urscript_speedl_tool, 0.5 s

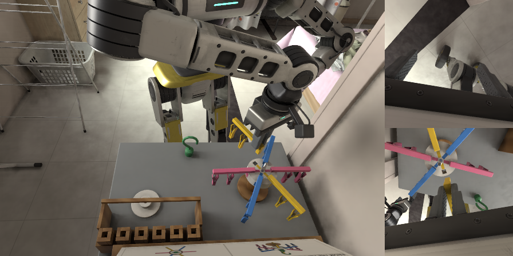R 194 419 340, 0 100 0, -85 0 -53, 11. L 376 763 652, 0 100 0, -76 0 -65, 110. Base. Camera 1405, 6 74 66, 100 -7 0

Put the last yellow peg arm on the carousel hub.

speedl(in_tool([0.001, -0.017, 0.087, -0.01, -0.01, -0.04]), a=5) # right
rq_move(255) # right
speedl(in_tool([0.000, 0.000, 0.000, 0.00, 0.00, 0.00]), a=5) # left
rq_move(0) # left
set_base([0.000, 0.000, 0.000])
